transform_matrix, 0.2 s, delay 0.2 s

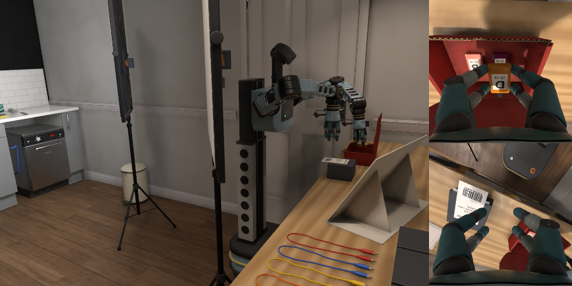R 390 -124 991, 0 0 -100, -42 91 0, 42, tips 19 -29 130, 19 29 131, -19 29 131, -19 -29 131. L 490 141 906, 12 0 -99, -1 100 0, 32, tips 19 23 131, 19 -26 131, -19 -25 131, -19 24 131. Base. Camera 742 -1769 1392, -52 82 -25, 85 53 -4
right matrix: -0.907 -0.421 0.001 0.390 -0.421 0.907 0.002 -0.124 -0.002 0.002 -1.000 0.991; gripper: 0.042; thumb: 0.019 -0.029 0.130; index: 0.019 0.029 0.131; middle: -0.019 0.029 0.131; ring: -0.019 -0.029 0.131
left matrix: -0.993 -0.008 0.117 0.490 -0.008 1.000 0.003 0.141 -0.117 0.002 -0.993 0.906; gripper: 0.032; thumb: 0.019 0.023 0.131; index: 0.019 -0.026 0.131; middle: -0.019 -0.025 0.131; ring: -0.019 0.024 0.131
base: 0.000 0.000 0.000

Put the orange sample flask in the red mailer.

right matrix: -0.907 -0.421 0.001 0.390 -0.421 0.907 0.002 -0.124 -0.001 0.002 -1.000 0.991; thumb: 0.019 -0.030 0.130
left matrix: -0.993 -0.007 0.121 0.494 -0.007 1.000 0.000 0.141 -0.121 -0.001 -0.993 0.866; gripper: 0.017; thumb: 0.019 0.010 0.127; index: 0.019 -0.006 0.124; middle: -0.019 -0.005 0.124; ring: -0.019 0.005 0.125
